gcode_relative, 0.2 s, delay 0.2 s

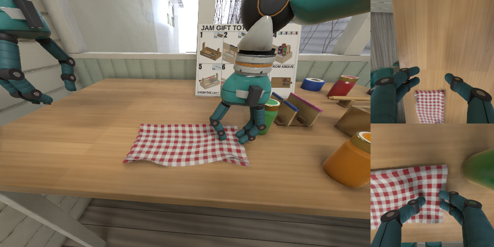R 437 -88 22, 0 0 -100, 4 -100 0, 26, tips 0 -22 145, 12 20 146, -12 21 146. L 421 296 131, 0 0 -100, 100 0 0, 49, tips 0 34 145, 12 -33 147, -12 -33 147. Base. Head 5 35. Camera 196 8 220, 82 7 -57, 9 -100 0

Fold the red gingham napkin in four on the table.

T1 G91 G1 X-0.1 Y0.1 Z-3.0 A0.0 B0.0 C0.0 S25.5
T2 G91 G1 X0.0 Y0.0 Z0.0 A0.0 B0.0 C0.0 S49.4
